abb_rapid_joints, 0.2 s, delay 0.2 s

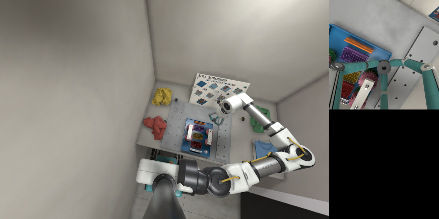R joints 90 71 -100 108 -94 80 -46, 441 -325 933, 0 0 -100, -13 -99 0, 25, tips 0 -19 199, 16 10 199, -16 10 199. Torso joints 408. Base. Camera 45 -1 1910, 40 7 -92, 16 -99 -1
MoveAbsJ [89.9,71.3,-99.5,107.6,-93.7,80.1,-45.9], vmax, fine, tool0;
g_MoveTo 24.9;
Set_thumb [0.0,-19.0,198.8];
Set_index [16.3,9.6,198.8];
Set_middle [-16.0,9.6,198.9];
Set_torso [408.0];
Set_base [0.0,0.0,0.0];

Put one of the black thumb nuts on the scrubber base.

MoveAbsJ [90.5,73.3,-99.0,111.3,-93.6,81.2,-64.8], vmax, fine, tool0;
g_MoveTo 9.6;
Set_thumb [0.0,-5.2,194.6];
Set_index [1.3,-2.4,192.8];
Set_middle [-1.0,-2.4,192.9];
Set_base [0.0,-0.1,0.0];
